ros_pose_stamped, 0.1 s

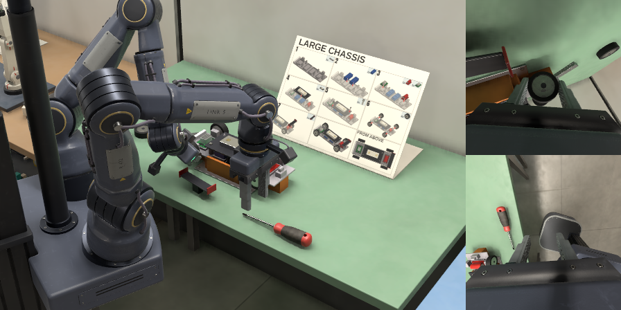R 311 -331 217, 0 0 -100, -93 -36 0, 48. L 386 134 57, 54 54 -65, -33 84 42, 55. Base. Camera -327 -1349 1101, 42 73 -54, 86 -51 -1
right_pose: {position: {x: 0.3110, y: -0.3308, z: 0.2170}, orientation: {x: 0.825, y: -0.566, z: -0.002, w: 0.000}}
right_gripper: {position: 0.0484}
left_pose: {position: {x: 0.3864, y: 0.1340, z: 0.0567}, orientation: {x: -0.087, y: 0.903, z: 0.267, w: 0.326}}
left_gripper: {position: 0.0549}
base: {forward: 0.0000, left: 0.0000, turn_left: 0.000}

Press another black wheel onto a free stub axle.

right_pose: {position: {x: 0.3107, y: -0.3307, z: 0.2171}, orientation: {x: 0.825, y: -0.566, z: -0.001, w: 0.000}}
left_pose: {position: {x: 0.3859, y: 0.1330, z: 0.0562}, orientation: {x: -0.087, y: 0.903, z: 0.267, w: 0.326}}
left_gripper: {position: 0.0699}
